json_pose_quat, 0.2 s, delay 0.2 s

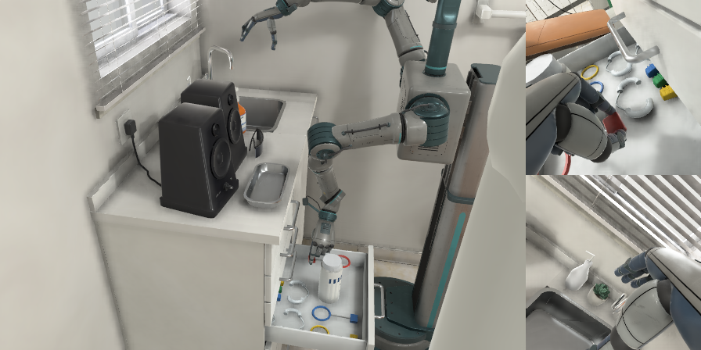R 632 -154 728, 20 8 -98, 98 4 20, 93, tips 15 -10 122, 21 103 119, 4 105 123, -13 105 119, -28 102 98. L 364 192 90, 24 3 -97, 11 -99 0, 1, tips 15 -41 122, 16 -80 123, 7 -34 74, -8 -28 64, -17 -31 57. Camera 290 1390 1161, 17 -83 -53, -98 -21 0
{"right": {"position": [0.632, -0.154, 0.728], "rotation": [0.044, 0.686, 0.719, 0.098], "gripper": 0.093, "thumb": [0.015, -0.010, 0.122], "index": [0.021, 0.103, 0.119], "middle": [0.004, 0.105, 0.123], "ring": [-0.013, 0.105, 0.119], "little": [-0.028, 0.102, 0.098]}, "left": {"position": [0.364, 0.192, 0.090], "rotation": [0.006, -0.991, -0.055, -0.122], "gripper": 0.001, "thumb": [0.015, -0.041, 0.122], "index": [0.016, -0.080, 0.123], "middle": [0.007, -0.034, 0.074], "ring": [-0.008, -0.028, 0.064], "little": [-0.017, -0.031, 0.057]}}

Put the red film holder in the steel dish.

{"left": {"position": [0.355, 0.172, 0.128], "rotation": [0.004, -0.993, -0.031, -0.111], "gripper": 0.000, "thumb": [0.017, -0.061, 0.112], "index": [0.017, -0.062, 0.122], "middle": [0.007, -0.033, 0.071], "ring": [-0.008, -0.028, 0.063]}}
